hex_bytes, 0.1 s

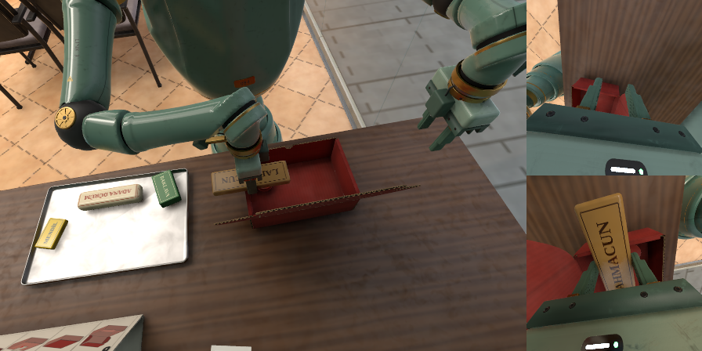R -58 552 317, -1 100 0, -17 0 99, 58. L 307 441 340, 0 100 4, 17 4 -98, 43. Base. Camera 1482, -4 86 50, 100 5 0

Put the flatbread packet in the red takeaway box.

7527F58037F97F77EE82E8008008008008008009C1800800800
